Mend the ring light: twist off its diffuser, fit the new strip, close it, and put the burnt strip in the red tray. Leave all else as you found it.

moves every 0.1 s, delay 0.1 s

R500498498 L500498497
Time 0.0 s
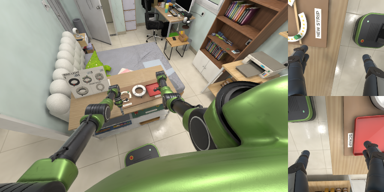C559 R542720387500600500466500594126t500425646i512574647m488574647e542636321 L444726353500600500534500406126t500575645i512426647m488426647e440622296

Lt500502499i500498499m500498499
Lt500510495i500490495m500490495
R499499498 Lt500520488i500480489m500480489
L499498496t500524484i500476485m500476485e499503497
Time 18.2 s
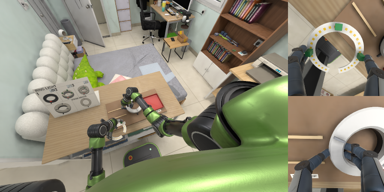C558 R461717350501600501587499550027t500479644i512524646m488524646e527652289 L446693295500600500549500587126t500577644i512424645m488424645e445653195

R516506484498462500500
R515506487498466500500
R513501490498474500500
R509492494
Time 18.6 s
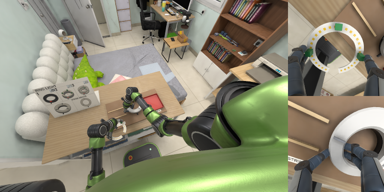C558 R465717346500600501562499579028t500479644i512524646m488524646e526652290 L446693295500600500549500587126t500577644i512424645m488424645e445653196

R505483497
R502476499
R501476499500498500500
R501483498
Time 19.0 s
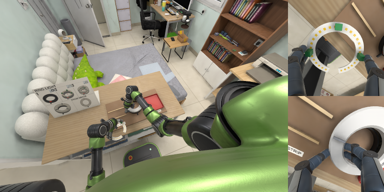C558 R467712344500600500554500584028t500479644i512524646m488524646e527652289 L446693294500600500549500587126t500577644i512424645m488424645e445653194

hold
hold
Lm500508503
hold
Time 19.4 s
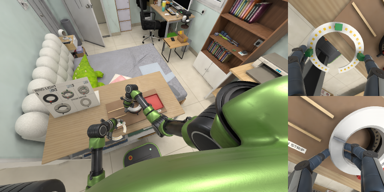C558 R467709344500600500553500585028t500479644i512524646m488524646e527652289 L446693294500600500549500587126t500577644i512424645m488424645e445653195

hold
R493499495
R483499491501501500500
R469498485501502500500
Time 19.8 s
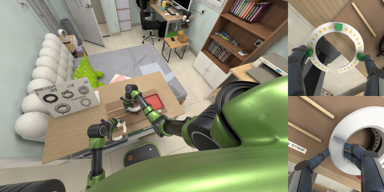C558 R466709344500600500553500585028t500479644i512524646m488524646e527652289 L446693294500600500549500587126t500577644i512424645m488424645e445653195

R457498479
R447497475500503500500
R442497472
R440497470500503500500
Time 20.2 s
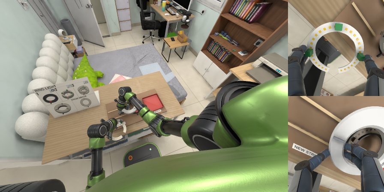C558 R453709338501600500555499583028t500479644i512524646m488524646e522651289 L446693294500600500549500587126t500577644i512424645m488424645e445653195

R440497469500503500500
R440497470500503501500
R443500472500503501500
R456510478
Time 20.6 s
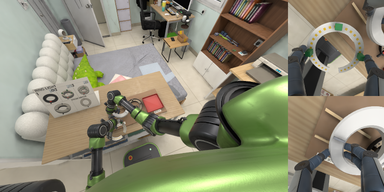C558 R434708329501600500558499582028t500479644i512524646m488524646e512647290 L446693294500600500549500587126t500577644i512424645m488424645e445653195

R471520485
R486524491
R494523496
R499518498
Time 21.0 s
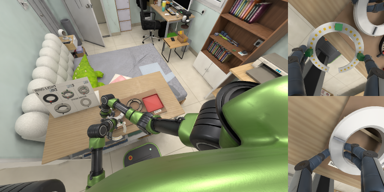C558 R424714325501600500559499581028t500479644i512524646m488524646e505643290 L446693294500600500549500587126t500577644i512424645m488424645e446653195

R501513499
hold
hold
R501501499
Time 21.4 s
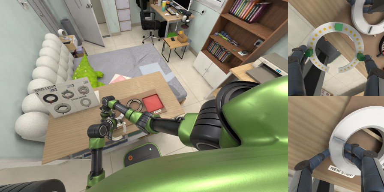C558 R424718324500600500559500581028t500479644i512524646m488524646e503642291 L446693294500600500549500587126t500577644i512424645m488424645e445653195

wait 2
Rt500523490i500478492m500479493
R501499499t500508497i500492498m500493498
Rt500499500i500501500m500501500
R501498499t500498500i500502500m500502500
R501497500t500497500i500503500m500503500
R501495500t500497500i500504500m500504500
R501488500t500486501i500512500m500512500
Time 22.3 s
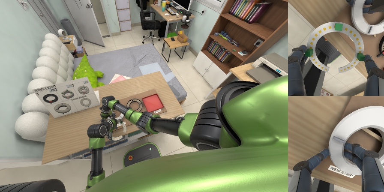C558 R424718324500600500559499581033t500476644i512526647m488527646e504642291 L446693294500600500549500587126t500577644i512424645m488424645e445653195

R502479501t500479501i500519500m500519500
R508470505500503500500t500473501i500524500m500525500
R517466511500506500500t500472500i500527500m500527500
R532473520500511500500t500472499i500523500m500523500
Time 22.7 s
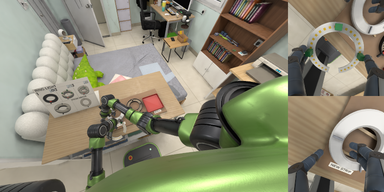C558 R424713325500600500559500581070t500456646i512543647m488544647e505643290 L446693294500600500549500587126t500577644i512424645m488424645e446653195

R545483529500514500500t500472496i500524497m500524497
R555492534500517500500t500476493i500524493m500524493
R559497537500518500500
R560498537500519500500
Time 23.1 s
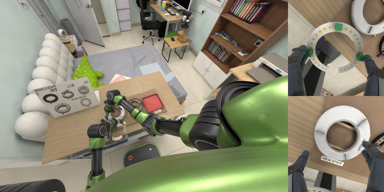C558 R436706333500600500570500572126t500422643i512573645m488574645e514648289 L446693294501600500549500587126t500577644i512424645m488424645e445653195

R560499537500519499500
R560499537501519499500
R559499537501519499500i500501500
R557499536501519500500
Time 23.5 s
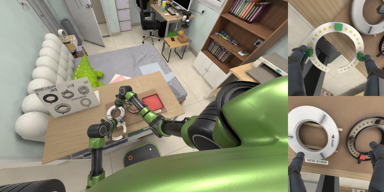C558 R454706344500600500583500556126t500415639i512583641m488584640e524651288 L446693294500600500549500587126t500577644i512424645m488424645e445653195

R553498534500517500500
R544499527500514500500
R532499520500510499500
R519500511501506499500
